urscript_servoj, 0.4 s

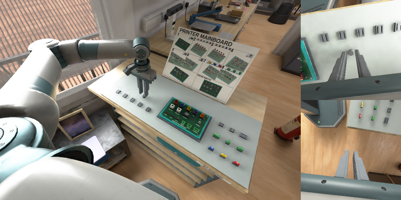R joints 109 74 -83 143 -66 101 -9, 343 -340 1088, 0 0 -100, 99 -16 0, 13. L joints 75 53 -81 115 -100 91 -128, 541 283 892, 0 0 -100, 16 99 0, 25. Torso joints 705. Base. Camera 123 34 1424, 56 28 -78, 45 -90 0
servoj([1.9036, 1.2891, -1.4461, 2.5017, -1.1536, 1.7580, -0.1553]) # right
rq_move(229) # right
servoj([1.3135, 0.9251, -1.4196, 2.0023, -1.7378, 1.5833, -2.2417]) # left
rq_move(205) # left
set_torso([0.705])
set_base([0.000, 0.000, 0.0000])

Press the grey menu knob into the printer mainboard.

servoj([1.3013, 0.9199, -1.4253, 1.9923, -1.7516, 1.5718, -2.2455]) # left
